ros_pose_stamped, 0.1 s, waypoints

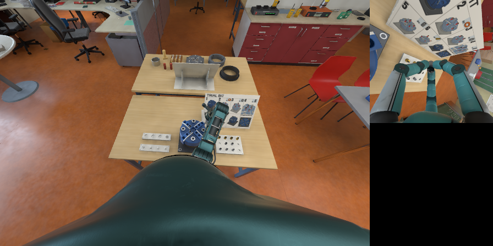R 556 -282 259, 36 -53 -76, -15 -84 52, 10, tips 0 -15 152, 11 6 152, -12 7 152. Camera 99 -7 960, 52 -5 -85, -9 -100 0
pose: {position: {x: 0.5562, y: -0.2824, z: 0.2593}, orientation: {x: 0.939, y: -0.021, z: 0.199, w: 0.279}}
gripper: {position: 0.0103}
thumb: {thumb_x: 0.0000, thumb_y: -0.0145, thumb_z: 0.1520}
index: {index_x: 0.0106, index_y: 0.0061, index_z: 0.1520}
middle: {middle_x: -0.0117, middle_y: 0.0068, middle_z: 0.1525}

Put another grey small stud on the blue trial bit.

pose: {position: {x: 0.5480, y: -0.2515, z: 0.2646}, orientation: {x: 0.949, y: -0.122, z: 0.184, w: 0.224}}
gripper: {position: 0.0000}
thumb: {thumb_x: -0.0010, thumb_y: -0.0044, thumb_z: 0.1470}
index: {index_x: -0.0022, index_y: -0.0008, index_z: 0.1452}
middle: {middle_x: 0.0012, middle_y: -0.0042, middle_z: 0.1444}
